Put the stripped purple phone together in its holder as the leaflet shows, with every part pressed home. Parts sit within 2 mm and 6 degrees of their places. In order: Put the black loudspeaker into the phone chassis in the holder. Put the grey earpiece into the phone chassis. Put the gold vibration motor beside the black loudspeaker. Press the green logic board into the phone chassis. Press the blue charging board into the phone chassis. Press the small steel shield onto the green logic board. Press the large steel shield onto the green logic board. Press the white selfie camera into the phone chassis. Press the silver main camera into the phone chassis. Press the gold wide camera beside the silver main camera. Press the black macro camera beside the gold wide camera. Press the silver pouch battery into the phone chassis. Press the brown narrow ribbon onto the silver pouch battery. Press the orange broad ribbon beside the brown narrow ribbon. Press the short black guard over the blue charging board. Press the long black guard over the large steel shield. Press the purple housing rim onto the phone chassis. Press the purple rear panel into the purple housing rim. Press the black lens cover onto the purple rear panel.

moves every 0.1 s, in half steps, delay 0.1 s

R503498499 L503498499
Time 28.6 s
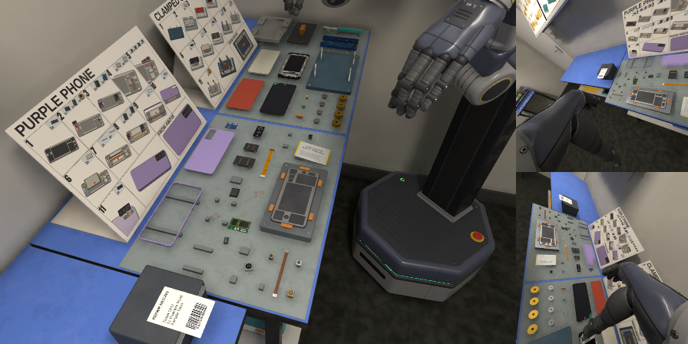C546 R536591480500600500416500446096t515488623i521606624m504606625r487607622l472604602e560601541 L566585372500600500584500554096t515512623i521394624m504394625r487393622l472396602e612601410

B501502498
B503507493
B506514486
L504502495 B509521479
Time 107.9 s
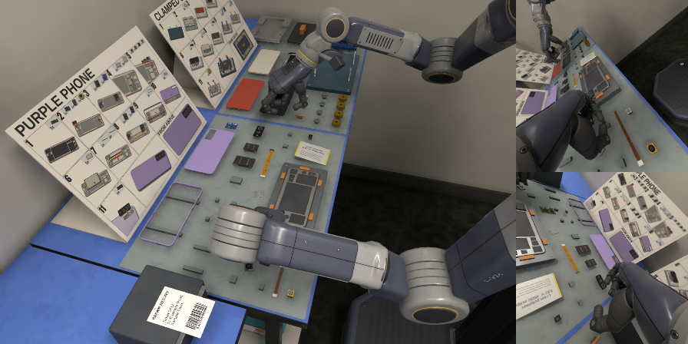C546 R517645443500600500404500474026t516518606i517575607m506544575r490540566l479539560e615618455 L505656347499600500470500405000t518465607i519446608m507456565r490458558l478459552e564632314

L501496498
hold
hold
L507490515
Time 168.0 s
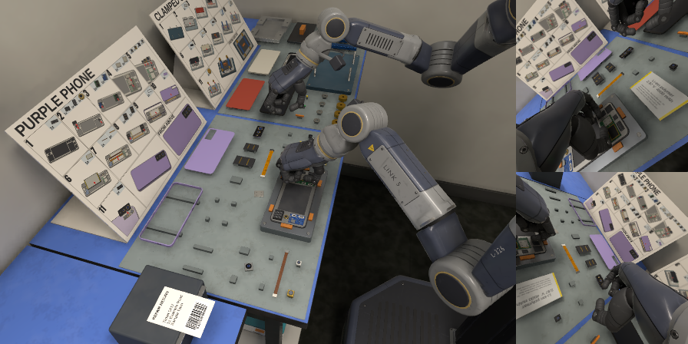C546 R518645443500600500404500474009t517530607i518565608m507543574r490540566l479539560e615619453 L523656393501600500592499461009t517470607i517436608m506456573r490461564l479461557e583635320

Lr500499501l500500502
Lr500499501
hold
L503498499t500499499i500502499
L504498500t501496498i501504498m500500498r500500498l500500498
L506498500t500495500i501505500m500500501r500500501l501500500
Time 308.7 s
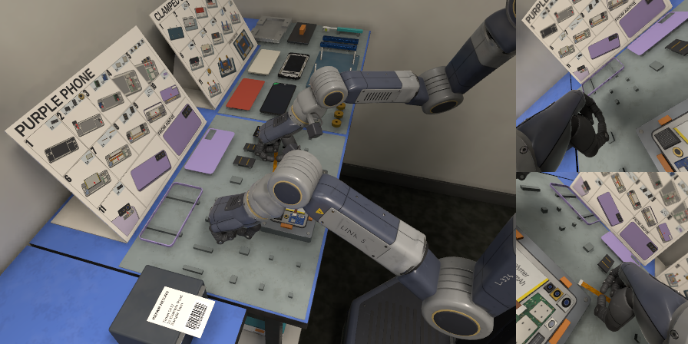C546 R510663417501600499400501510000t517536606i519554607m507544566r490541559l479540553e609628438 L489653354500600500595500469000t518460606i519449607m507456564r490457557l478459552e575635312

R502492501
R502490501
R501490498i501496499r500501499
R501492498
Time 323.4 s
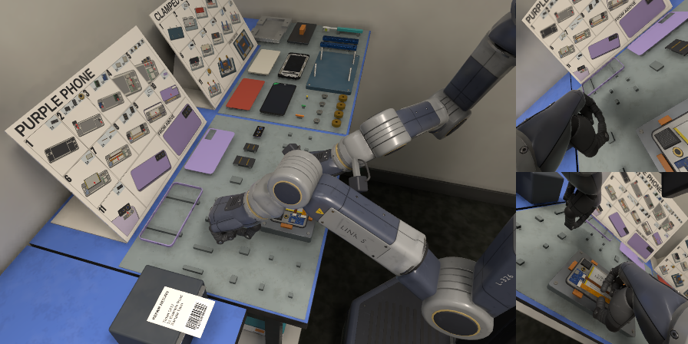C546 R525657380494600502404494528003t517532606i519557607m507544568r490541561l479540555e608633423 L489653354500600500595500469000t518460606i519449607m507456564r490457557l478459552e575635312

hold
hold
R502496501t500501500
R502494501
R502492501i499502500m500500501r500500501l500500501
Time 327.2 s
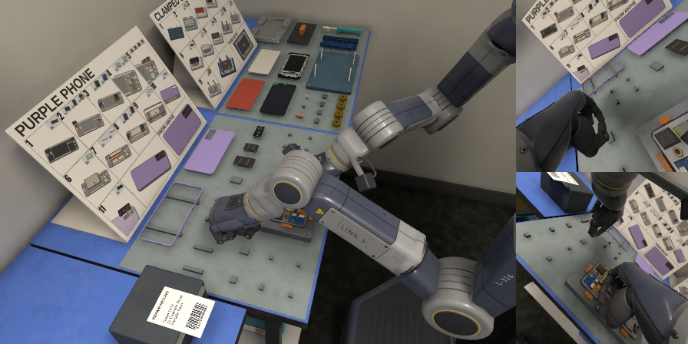C546 R524656373500600499400500505000t518541606i520551608m506544565r490542557l478541552e603632425 L489653354500600500595500469000t518460606i519449607m507456564r490457557l478459552e575635312

hold
hold
hold
hold
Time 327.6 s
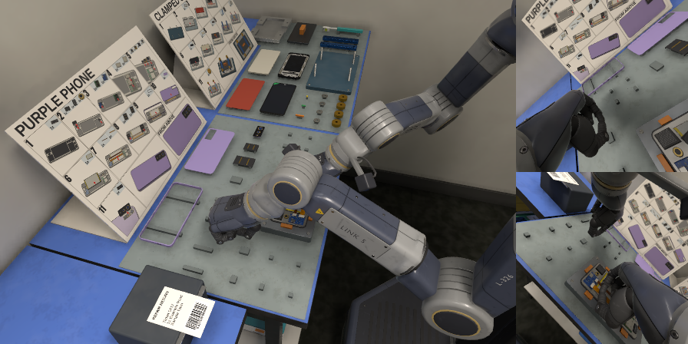C546 R524656374500600499400500505000t518541606i520551608m506544565r490543557l478541552e603632425 L489653354500600500595500469000t518460606i519449607m507456564r490457557l478459552e575635312

hold
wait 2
R500498500
hold
R502500501
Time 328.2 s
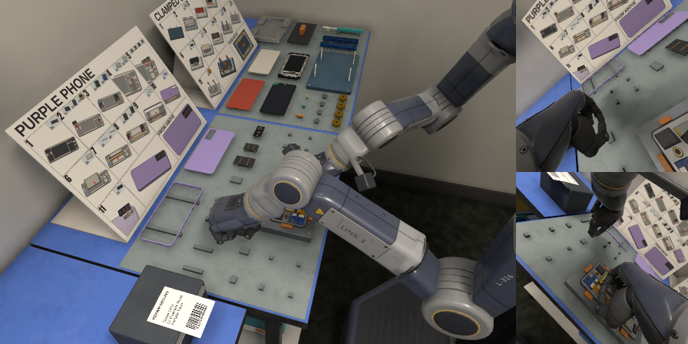C546 R524656374500600499400500505000t518541606i520551608m506544565r490543557l478541552e603632425 L489653354500600500595500469000t518460606i519449607m507456564r490457557l478459552e575635312

hold
hold
hold
R501500498500502500500
hold
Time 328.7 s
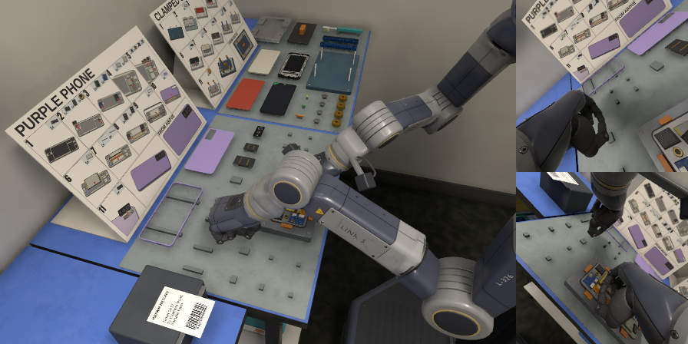C546 R524656374500600499400500505000t518541606i520551608m506544565r490543557l478541552e603632425 L489653354500600500595500469000t518460606i519449607m507456564r490457557l478459552e575635312

R502500501
hold
R500500500
hold
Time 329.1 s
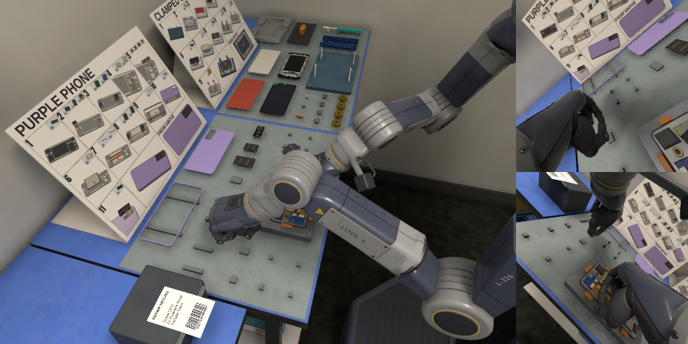C546 R524656374500600499400500506000t518541606i520551608m506544565r490543557l478541552e603632425 L489653354500600500595500469000t518460606i519449607m507456564r490457557l478459552e575635312

hold
hold
R502502501
R502504501
R502506501
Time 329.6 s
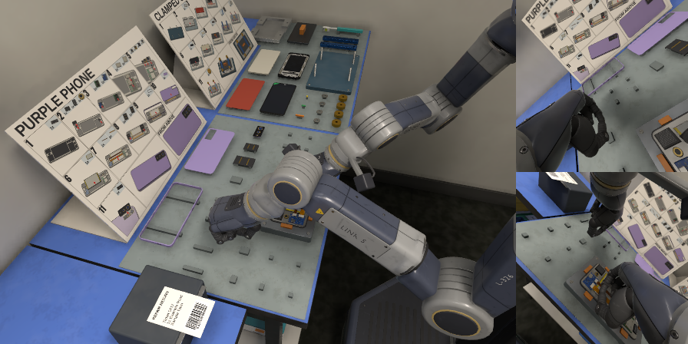C546 R524656374500600499400500506000t518541606i520551608m506544565r490543557l478541552e603632425 L489653354500600500595500469000t518460606i519449607m507456564r490457557l478459552e575635312

Ri500496498
R503508499
hold
R504508501
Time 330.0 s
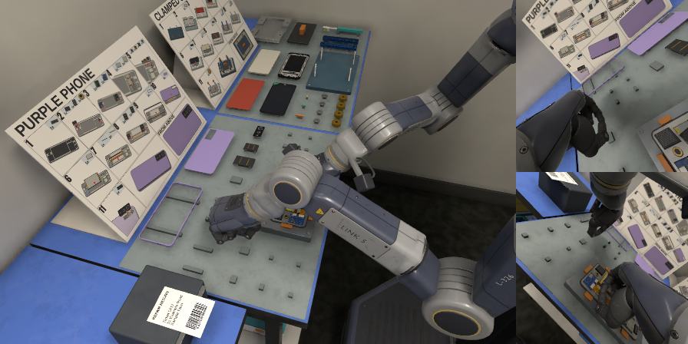C546 R524657374500600499400500506000t517540606i520551607m506544565r490543557l478541552e603632425 L489653354500600500595500469000t518460606i519449607m507456564r490457557l478459552e575635312

hold
hold
hold
R504510501
hold
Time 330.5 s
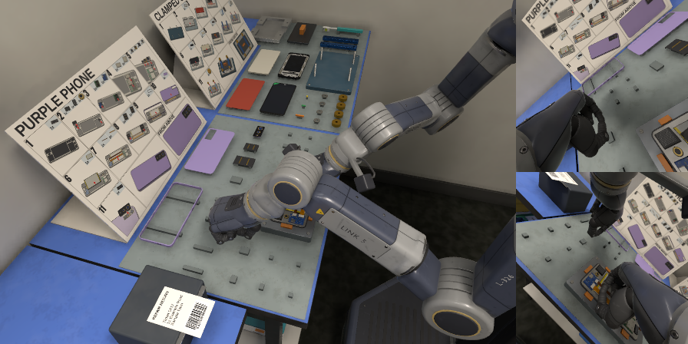C546 R524657373499600499400499506000t517540606i520551607m506544565r490543557l478541552e604632425 L489653354500600500595500469000t518460606i519449607m507456564r490457557l478459552e575635312

R504508501
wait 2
R500490506 L500496496500504500500
R498472512501502498500 L499494491500508500500
R493468519 L498492489500508500500
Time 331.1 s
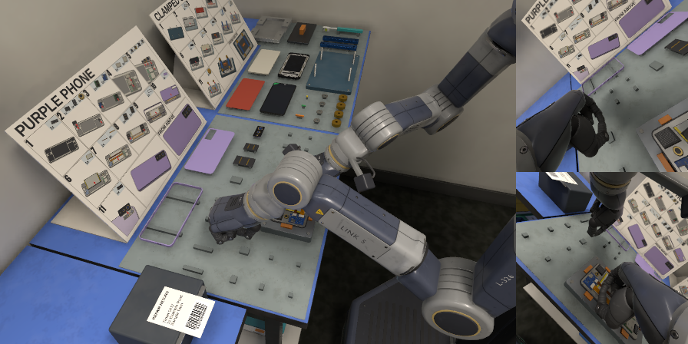C546 R524656374500600499400500506000t517540606i519551607m506544565r490543557l478541552e603632425 L488653354500600500595500468000t518460606i519449607m507456564r490457557l478459552e575635312

R488476527500504500500 L499492487500510500500
R481484540500506500500t500503499i500499499m500500502r500499502l501500502 L499492485500512500500
R475490550500508500500t500499500i499503500m500500504r500500504l501498503 L497492484500512500500
R466494562502510501500t500494500i499509500m500498506r500499504l500499504 L497492484500512500500
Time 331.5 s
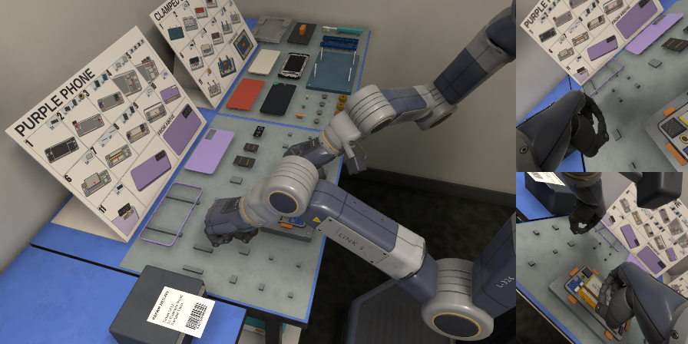C546 R521651380500600499400500509000t517540606i519551608m506544565r490542558l479541552e600630427 L488652351500600500592500461000t518460606i519449607m507456564r490457557l478459552e574635311

R462494569502510501500t500496500i499505500m500500507l500499503 L497492484500514500500
R465494572500510500500t500491502i499509500m500500505r500500502e488486526 L497492484500514500500
R469498572500510500500t500496500i499504500m500500502r500500502l500500502 L496492482500514500500
R468500569500510500500t500491500i499508500m500500502r500500502l500500502 L495490483502514501500
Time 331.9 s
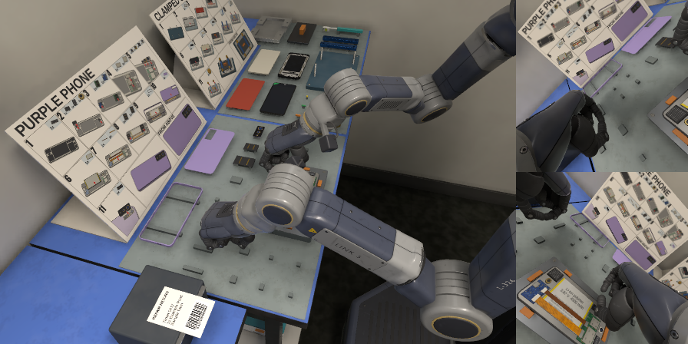C546 R512650395501600500401501517001t517535607i518559608m506543572r490542562l479540556e599628432 L487650347500600500588500452000t518460606i519449607m507456564r490457557l478459552e573635310

R469502565500510500500t500496499i499503500r500500502 L495490483502514501500
R469502565502508501500t500491501i499508500l500500502 L496492482500516500500
R470504564502508501500t500496500i500504500r500499501 L496492482500516500500
R472506558500508500500t499492501i499508500r500499501l500499501 L496492482500514500500
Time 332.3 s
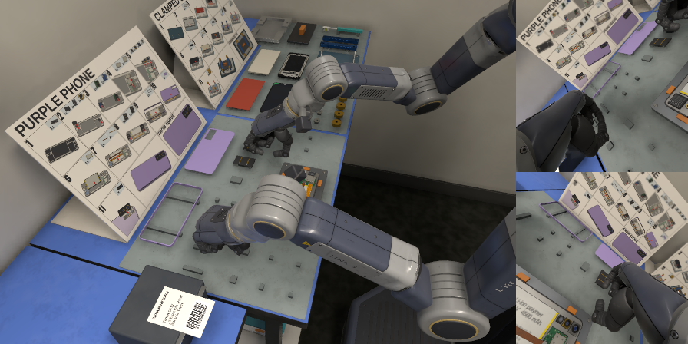C546 R505650410501600500403501524013t517527607i517566608m506543574r490542564l479540559e597626436 L485648344500600500581500442000t518460606i519449607m507456564r490457557l478459552e570634310

R474508552500506500500t499495500 L496492482500514500500
R477514545500506500500r500499501 L496490482500514500500
R479520539e493488512 L495490483500514500500
R484526532502502501500 L495492483500512500500
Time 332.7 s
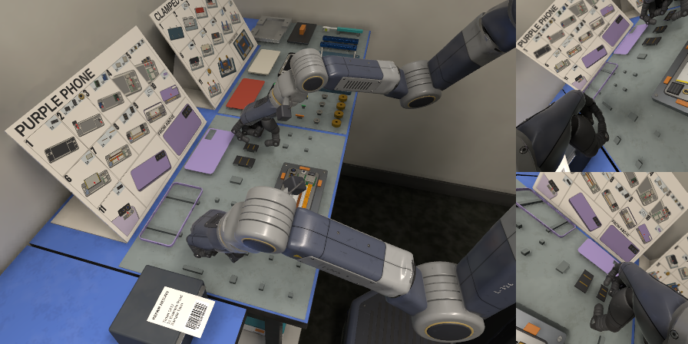C546 R499653422502600500404502529024t516520607i516574608m506543574r490540565l478539560e595623438 L484647340500600500574500433000t518460606i519449607m507456564r490457557l478459552e567633309

R490526526502502501500 L495492483500512500500
R495516513499502502500 L497492486500512500500
L499492487500510500500
R503500499 L499494487500508500500
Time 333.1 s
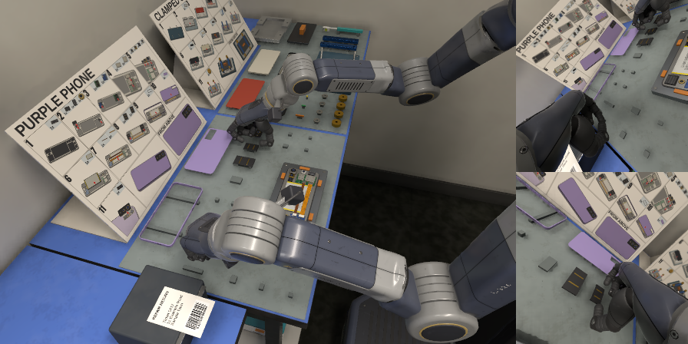C546 R496658428501600500405501530024t516520607i516574608m506543574r490540566l478539560e595622439 L483645336500600500568500426000t518460606i519449607m507456564r490457557l478459552e564632308

L500496489500508500500
L500496494
L501498498
hold
